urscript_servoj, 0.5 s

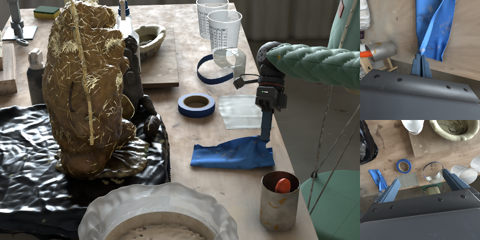R joints 113 20 -87 95 113 -98 77, 703 80 352, 0 0 -100, 0 -100 0, 110. L joints -32 104 22 143 62 -102 36, 489 494 69, 16 59 -79, -36 -71 -61, 2. Torso joints 520. Camera 761 1793 911, -3 -86 -52, -100 5 -1
servoj([1.9782, 0.3536, -1.5254, 1.6537, 1.9659, -1.7165, 1.3386]) # right
rq_move(0) # right
servoj([-0.5558, 1.8133, 0.3879, 2.5024, 1.0811, -1.7763, 0.6315]) # left
rq_move(250) # left
set_torso([0.520])

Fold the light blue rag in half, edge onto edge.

servoj([1.9801, 0.3519, -1.5243, 1.6543, 1.9668, -1.7172, 1.3409]) # right
servoj([-0.8709, 2.1611, 0.4171, 2.5006, 1.0605, -1.8936, 1.2712]) # left
rq_move(255) # left
set_torso([0.519])
